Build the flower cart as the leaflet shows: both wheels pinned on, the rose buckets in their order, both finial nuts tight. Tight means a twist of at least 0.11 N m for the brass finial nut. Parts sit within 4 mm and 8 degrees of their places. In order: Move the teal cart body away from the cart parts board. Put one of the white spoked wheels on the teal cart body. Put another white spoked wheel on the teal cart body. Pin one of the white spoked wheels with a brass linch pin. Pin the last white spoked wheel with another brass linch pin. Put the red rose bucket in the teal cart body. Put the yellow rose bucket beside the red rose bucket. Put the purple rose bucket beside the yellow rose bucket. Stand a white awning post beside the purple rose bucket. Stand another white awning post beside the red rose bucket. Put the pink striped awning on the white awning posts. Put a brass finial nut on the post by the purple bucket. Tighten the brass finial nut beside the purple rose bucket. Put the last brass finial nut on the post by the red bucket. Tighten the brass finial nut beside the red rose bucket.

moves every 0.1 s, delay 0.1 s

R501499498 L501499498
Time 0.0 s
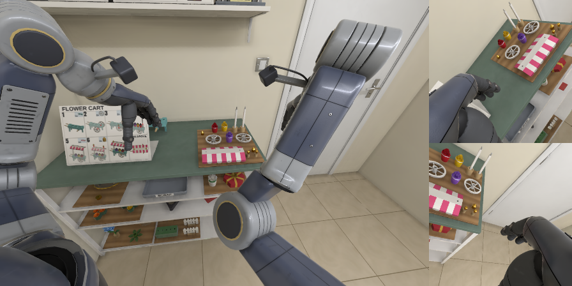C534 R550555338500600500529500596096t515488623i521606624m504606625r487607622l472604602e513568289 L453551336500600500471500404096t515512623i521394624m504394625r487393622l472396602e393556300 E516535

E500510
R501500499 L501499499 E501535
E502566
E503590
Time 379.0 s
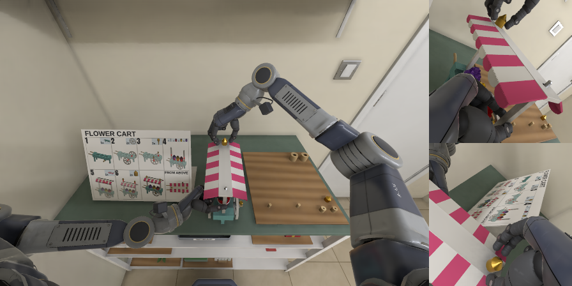C541 R508587354499600500401499484034t515522624i524571625m506572625r490541566l479539560e583563310 L506612308596526492492500400000t516466624i516445626m507455563r490457556l478458551e382579275 E500541

R500499498500482500500e482493506
R501500498501491500500
hold
hold
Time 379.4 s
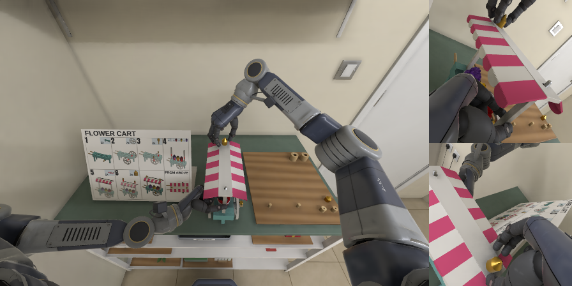C541 R508587354500600500410500457034t515522624i524571625m506572625r490541566l479539560e576561312 L506612308596526492492500400000t516466624i516445626m507455563r490457556l478458551e382579275 E500541

R500500499500500500500
Lt501483494
hold
Rt500504500i499497500m500497500
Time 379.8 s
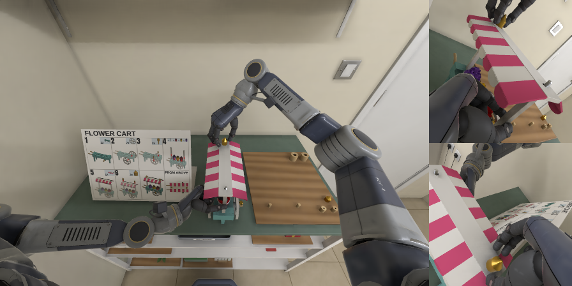C541 R508587354500600500410500457034t515522624i524571625m506572625r490541566l479539560e575561313 L506612308596526492492500400000t516466624i516445626m507455563r490457556l478458551e382579276 E500541

R501500499t500505500i499496500m500496500
R500501499t500505500i500496500
Rt500504500i500496500m500496500
Rt500504500i500496500m500496500
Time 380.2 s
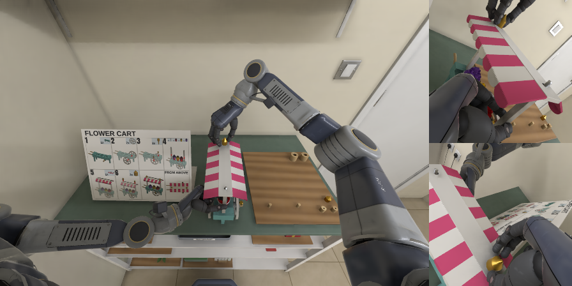C541 R508588354500600500410500457025t515527624i524567625m506568625r490541566l479539560e575561313 L506612308596526492492500400000t516466624i516445626m507455563r490457556l478458551e382579276 E500541

Rt500504500i500496500m500496500
Rt500504500i500496500m500496500
Rt500505500i500496500m500496500
Rt501505499i500496500m500496500
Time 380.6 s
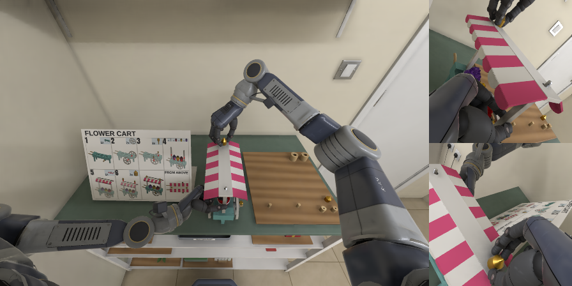C541 R508588354500600500410500457017t514530625i524562625m506563625r490541566l479539560e575561313 L506612308596526492492500400000t516466624i516445626m507455563r490457556l478458551e382579276 E500541

Rt501500499i500501500m501496500
Ri500501500m501496501
Rm500496500
Rt501508498i499496499m500499499r500500499l500500499
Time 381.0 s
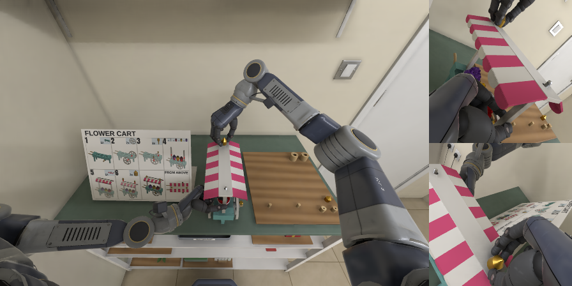C541 R508588354500600500410500457016t515529624i524562625m507558626r490541566l479539560e575561313 L506612308596526492492500400000t516466624i516445626m507455563r490457556l478458551e382579276 E500541

Rt501514497i499493499m499498498r500500497l500500497
Rt501510498i499495499m500499499l501500497
Rm500497498r500500497
R500500499500501500500t501510497i499495498m500496498r500500497l501501497
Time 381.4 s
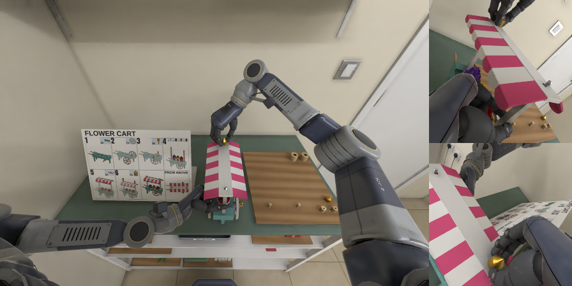C541 R508588354500600500410500457013t515532624i523561626m506559625r490540563l479539557e575561313 L506612308596526492492500400000t516466624i516445626m507455563r490457556l478458551e382579276 E500541

R500500498500504500500t501512497i499494498
R500499498500508500500r500500497l500500498
R501500499500512500500t502513497i499493498m500495498r500501497l500500498
R501500499500515500500l500500498
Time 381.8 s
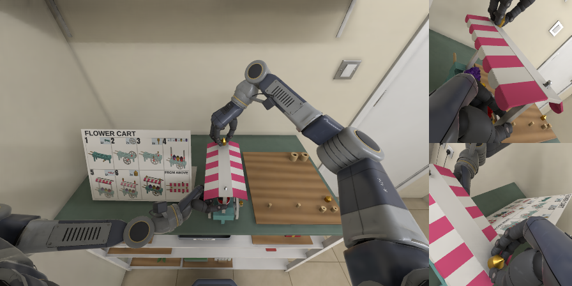C541 R508588354500600500406500465012t513532624i523561625m506559625r490540560l479539554e577561312 L506612308596526492492500400000t516466624i516445626m507455563r490457556l478458551e382579275 E500541

R501500498500516500500t504513496m499494497r500501497l500501498
R501500498500516501500t505514496
R500500499500516501500t506516495i499493498m499493497r500501498l500501499e513500494
R500500499500515500500t506517495m500492497l500501499
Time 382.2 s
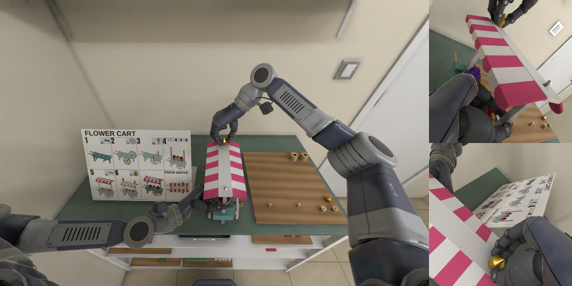C541 R508588354500600500401500488012t512533624i523560625m506559625r490541557l479540552e583563310 L506612308596526492492500400000t516466624i516445626m507455563r490457556l478458551e382579276 E500541

R500500498500515500500i499492497r500501499
R501500498500516500500l500501499
R500500498500516500500t507516495m499492496
R500499498501515500500e511496494
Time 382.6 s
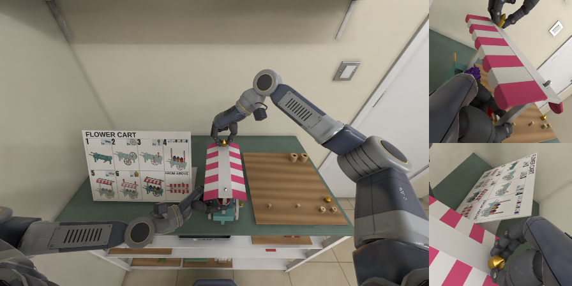C541 R508589354500600500401500512011t511533624i524559625m506559625r490542556l478541551e588564307 L506613308596526492492500400000t515466624i516445626m507455563r490457556l478458551e382581275 E500541

R500499498501512500500
R500499498500508500500
R500500499500504501500t509516495
hold
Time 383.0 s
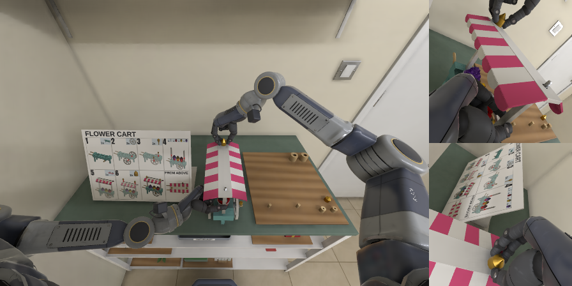C541 R508588354500600500404500528010t511533624i524559625m505558624r490542556l478542551e591562305 L506613308596526492492500400000t516466624i516445626m507455563r490457556l478458551e382580275 E500541

hold
R500499498500503500500
R500500498500507500500t510516495i497491497
R500500498500508500500
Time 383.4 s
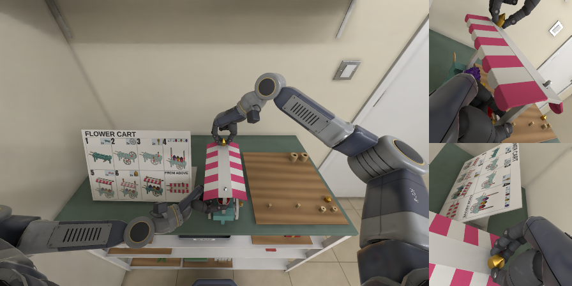C541 R508589354500600500405500531010t511534624i525560625m505558624r490542556l478542551e592562305 L506613308596526492492500400000t516466624i516445626m507455563r490457556l478458551e382580275 E500541

R500499498500508500500
R500500498500509500500
R500500498500509500500t511516495
R500499498500508500500e503493498
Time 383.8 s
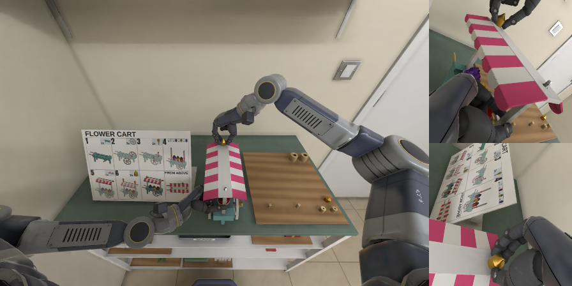C541 R508589354500600500410500543010t512534624i524560625m505558624r490542556l478542551e594561304 L506613308596526492492500400001t516466624i516446626m507455563r490457556l478458551e382580275 E500541

R500500498500507500500
R500500498500505500500
hold
Rt512516494
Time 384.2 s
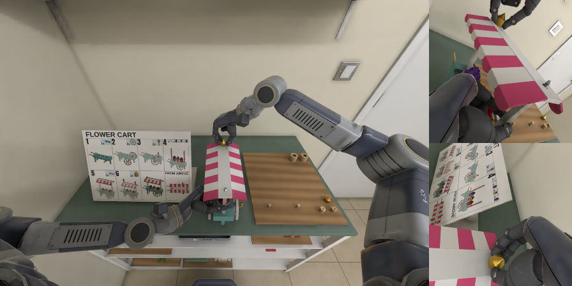C541 R508589354500600500413500550010t512534624i524560625m505558624r490542556l478542551e595559303 L506613308596526492492500400001t516466624i516446626m507455563r490457556l478458551e382581275 E500541

hold
hold
R500500498500504500500
R500500498500509500500
R500499498500511500500
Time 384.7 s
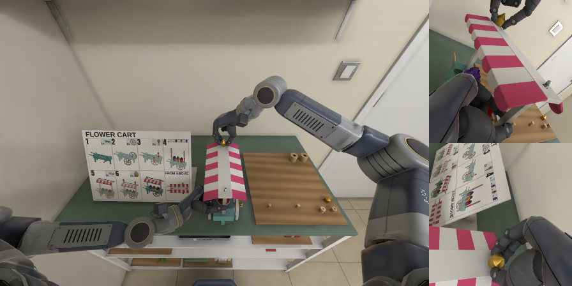C541 R508589354500600500416500554010t512534623i524560625m505558624r490542556l478542551e595559303 L506613308596526492492500400001t516466624i516446626m507455563r490457556l478458551e382581275 E500541

R500499498500510500500
R500500498500510499500
R500499498500511499500e500490499
R499499498500511500500t512516495i498489496
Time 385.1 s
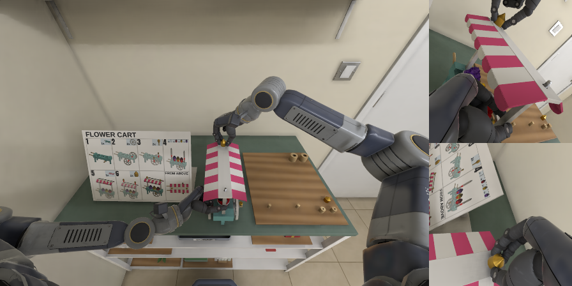C541 R508589354500600500425500566010t512534623i524560625m505558624r490542556l478542551e595557302 L506613308596526492492500400001t515466624i516446626m507455563r490457556l478458551e382581275 E500541

R499499498501510500500
R500499498500510500500
R500500499500510500500
R499499499500507500500
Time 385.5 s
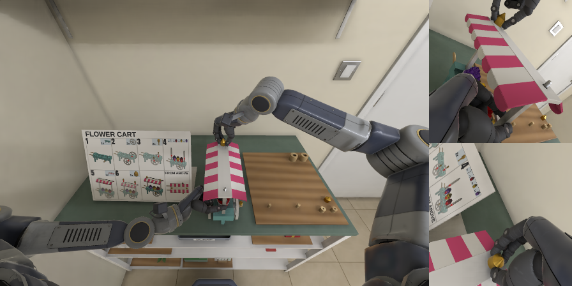C541 R508589354500600500434500575010t512534624i524560625m505558624r490542556l478542551e595553302 L506613308596526492492500400001t515466624i516446626m507455563r490457556l478458551e382580275 E500541

hold
R500499499
Rt505516495m501494497
R501499499500501500500
R500499499500505500500e498493500
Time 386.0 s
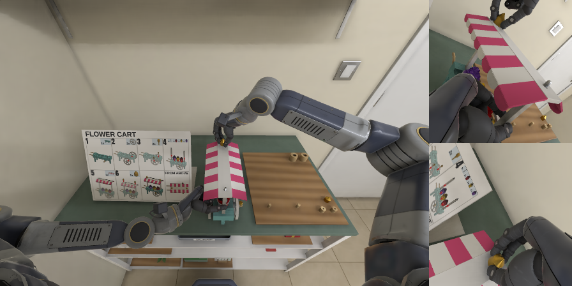C541 R508589354500600500439500579010t518534624i524560625m505559624r490542556l478542551e595552302 L506613308596526492492500400001t515466624i516445626m507455563r490457556l478458551e382580275 E500541

R500499499500510500500
R500499498501511500500t504515495m500493497
R500499498501511500500
R500499498500512500500
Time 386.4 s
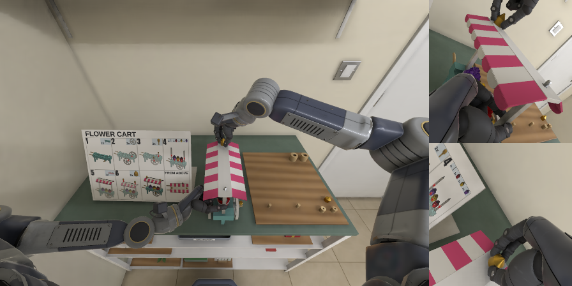C541 R508589354500600501448500585011t517534624i524559625m506559625r490542556l478542551e594549302 L506613308596526492492500400000t515466624i516445626m507455563r490457556l478458551e382580275 E500541

R500499499500512500500
R500499499500512500500
R500499499500512500500
R500499499500512500500e492490502
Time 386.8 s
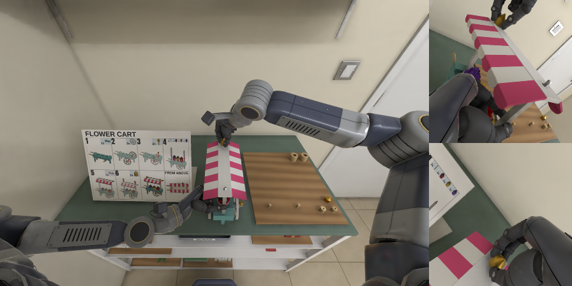C541 R508589354500600501464500593010t514533624i524558625m506560625r490542556l478542551e592546303 L506613308596526492492500400000t515466624i516445626m507455563r490457556l478458551e382580275 E500541

R500498499500511500500
R500498499500507500500t509516495i497492497m500490496
hold
hold
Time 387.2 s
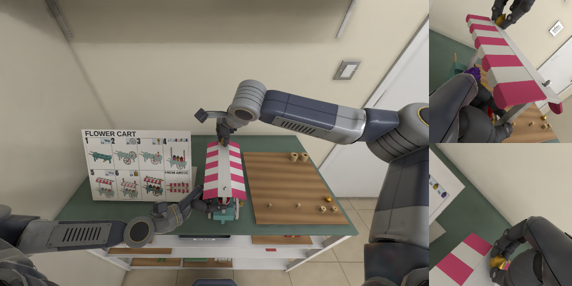C541 R508588354500600500478500597011t513533624i524558625m506560625r490542556l478542551e589542303 L506612308596526492492500400000t515466624i516445626m507455563r490457556l478458551e382580275 E500541

R500499499500505500500
R500499499500510500500
R500499499500512500500
R500499498500512500500t511517494i498493497
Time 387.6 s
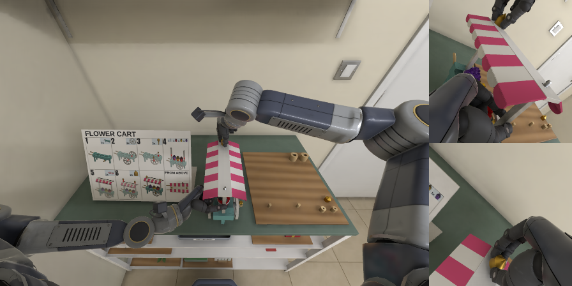C541 R508588354500600500487500599011t512533624i523558625m506561625r490542556l478542551e588541304 L506612308596526492492500400000t515466624i516445626m507455563r490457556l478458551e382580275 E500541

R501499498500512500500
R501499499500512500500
R500499499500512500500e489493504
R500500499500512500500t502513496
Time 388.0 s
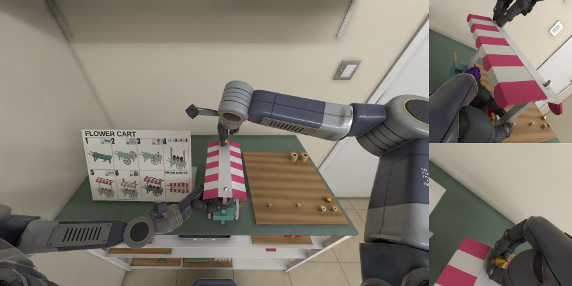C541 R508588354500600500505500600008t521535624i523556624m506561625r490542556l478542551e584540306 L506613308596526492492500400000t515466624i516445626m507455563r490457556l478458551e382580275 E500541

R500500498500511500500t497510497i499496499m499488495
R500500498500510500500t492506498i501500500m500494498 L500499500500500500500
R501500498500506500500t493507497i500499500m500493497
Rt494509497
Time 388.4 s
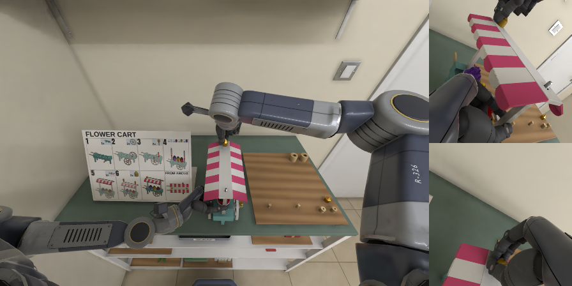C541 R508589354500600501521499598001t523541622i523554623m506560625r490542556l478542551e579538307 L506613308596526492491500400001t515466624i516446626m507455563r490457556l478458551e382580275 E500541

Ri500498500m500491497
Rt495509497
Rt496506497m500493497 L500500499
R501500497t499502499i499499499m500497499
R502500497t500499500i499501500m500501500
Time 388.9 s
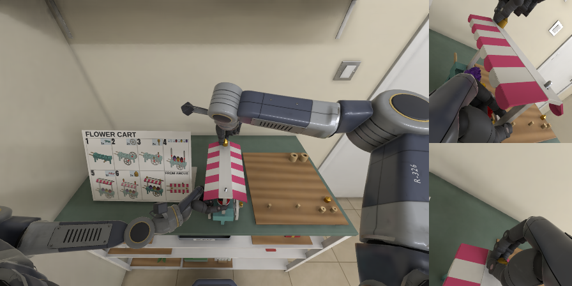C541 R508589354500600501521499598001t523541622i523554624m506560625r490542556l478542551e579538307 L506613308596526492491500400001t515466624i516446626m507455563r490457556l478458551e382580275 E500541

Rt499498500i500503500m500502500
Rt499496500i500504500m500503500
Rt499495500i500505500m500504499
Rt495484502i500514501m500511499r500499502l500498504
